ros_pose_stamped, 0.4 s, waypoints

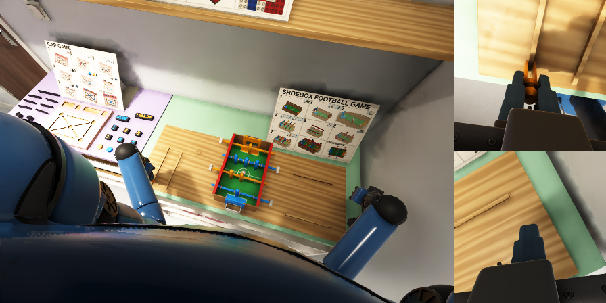R 428 -383 196, 47 -16 -87, -31 -95 1, 0. L 317 449 70, 0 0 -100, 0 -100 0, 17. Base. Camera 93 18 923, 46 13 -88, 28 -96 0
right_pose: {position: {x: 0.4285, y: -0.3826, z: 0.1964}, orientation: {x: 0.954, y: -0.150, z: 0.254, w: 0.043}}
right_gripper: {position: 0.0000}
left_pose: {position: {x: 0.3173, y: 0.4495, z: 0.0701}, orientation: {x: -1.000, y: -0.001, z: 0.000, w: 0.001}}
left_gripper: {position: 0.0170}
base: {forward: 0.0000, left: 0.0000, turn_left: 0.000}

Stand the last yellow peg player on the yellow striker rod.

right_pose: {position: {x: 0.4286, y: -0.3827, z: 0.1963}, orientation: {x: 0.954, y: -0.150, z: 0.254, w: 0.043}}
right_gripper: {position: 0.0001}
left_pose: {position: {x: 0.3191, y: 0.4406, z: 0.1077}, orientation: {x: -1.000, y: -0.018, z: 0.000, w: 0.002}}
left_gripper: {position: 0.0000}
base: {forward: 0.0001, left: 0.0002, turn_left: 0.000}
